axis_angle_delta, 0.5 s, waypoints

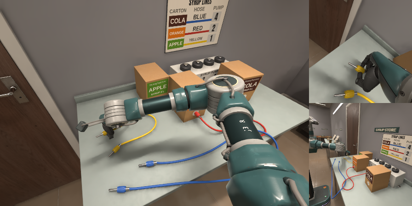R 564 -16 903, -2 9 -100, 99 13 -1, 3, tips 18 33 106, 18 59 107, 7 44 68, -9 40 60, -21 40 54. Base. Head -24 40. Camera 131 -38 1409, 69 -31 -65, -41 -91 0

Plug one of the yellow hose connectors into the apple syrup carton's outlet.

position: -0.1 -6.0 2.8; rotation: 0.01 0.09 -1.00 22.2; gripper: 0.0; thumb: 0.3 2.0 -1.2; index: 0.5 -2.1 -1.4; middle: 0.0 0.0 -0.4; ring: -0.1 0.1 -0.3; little: 0.0 0.1 -0.2
head: 0.2 0.1
